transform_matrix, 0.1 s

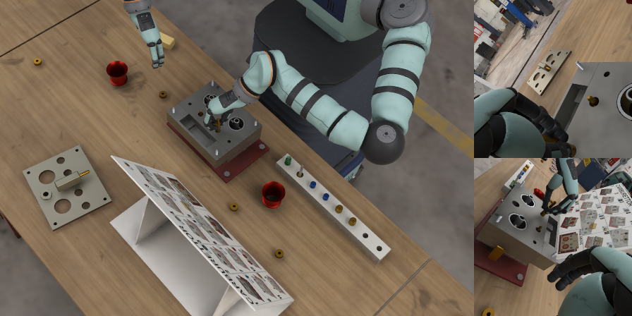R 476 -172 966, -1 0 -100, 36 93 0, 54, tips 13 6 105, 18 73 105, 3 72 105. L 474 62 927, 5 1 -100, -92 39 -4, 2, tips 13 -33 104, 18 -45 105, 4 -49 105. Base. Camera 1048 630 2143, -38 -33 -86, -73 68 6
right matrix: -0.935 0.355 -0.006 0.476 0.355 0.935 0.005 -0.172 0.007 0.003 -1.000 0.966; gripper: 0.054; thumb: 0.013 0.006 0.105; index: 0.018 0.073 0.105; middle: 0.003 0.072 0.105
left matrix: -0.393 -0.918 0.048 0.474 -0.919 0.394 0.013 0.062 -0.030 -0.039 -0.999 0.927; gripper: 0.002; thumb: 0.013 -0.033 0.104; index: 0.018 -0.045 0.105; middle: 0.004 -0.049 0.105
base: 0.000 0.000 0.000

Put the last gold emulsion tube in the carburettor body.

right matrix: -0.935 0.355 -0.006 0.476 0.355 0.935 0.005 -0.173 0.007 0.002 -1.000 0.966
left matrix: -0.393 -0.918 0.048 0.474 -0.919 0.394 0.013 0.062 -0.031 -0.039 -0.999 0.921; gripper: 0.000; thumb: 0.014 -0.045 0.100; index: 0.017 -0.041 0.103; middle: 0.004 -0.042 0.101
